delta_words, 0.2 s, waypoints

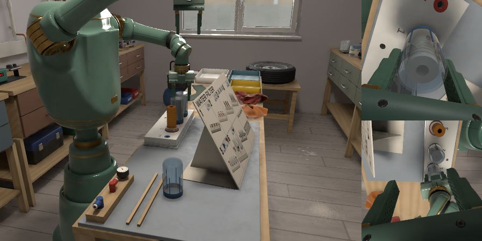R 28 96 1181, 0 100 0, -100 0 -3, 67. L 3 400 1329, 0 100 0, 100 0 0, 56. Base. Camera 539, 0 36 93, 100 0 0

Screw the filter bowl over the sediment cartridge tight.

R left 1 tipaway 0 L left 2 tipaway 0 open 11 B500500500
